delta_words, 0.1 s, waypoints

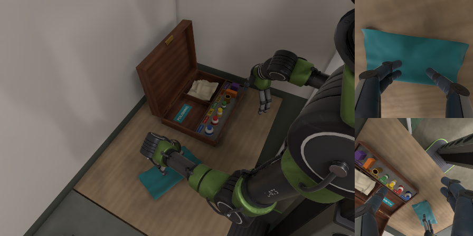R 278 735 658, 0 100 0, 35 0 -94, 110, tips 0 -64 146, 12 63 147, -12 63 147. L -59 933 471, -3 100 -3, 76 4 65, 49, tips 0 34 146, 12 -33 147, -12 -33 147. Base. Camera 983, -3 79 61, 100 3 0

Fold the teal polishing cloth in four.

R left 1 up 1 tipaway 0 close 1t500500500i500500500m500500500 L down 26 close 1t500500500i500500500m500500500 B500499500
